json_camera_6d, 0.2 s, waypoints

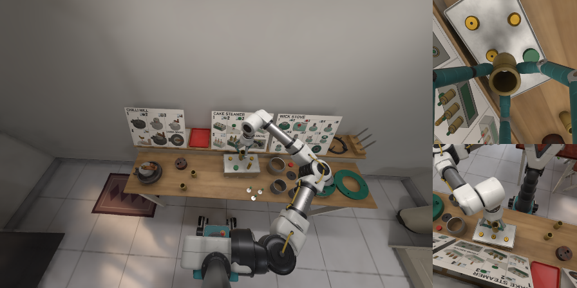R 174 60 954, 0 54 84, -86 43 -27, 35, tips 0 -24 198, 21 11 199, -20 12 199. Base. Camera 1077, 0 -54 -84
{"arm": {"position": [0.174, 0.060, 0.954], "rotation": [0.513, 0.723, -0.462, -0.858, 0.434, -0.274], "gripper": 0.035, "thumb": [0.000, -0.024, 0.198], "index": [0.021, 0.011, 0.199], "middle": [-0.020, 0.012, 0.199]}, "base": [0.000, 0.000, 0.000]}

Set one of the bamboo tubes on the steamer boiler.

{"arm": {"position": [0.227, 0.050, 0.971], "rotation": [0.512, 0.724, -0.462, -0.859, 0.436, -0.269], "gripper": 0.020, "thumb": [0.000, -0.013, 0.196], "index": [0.005, 0.002, 0.194], "middle": [-0.005, 0.004, 0.194]}, "base": [0.000, 0.000, 0.000]}
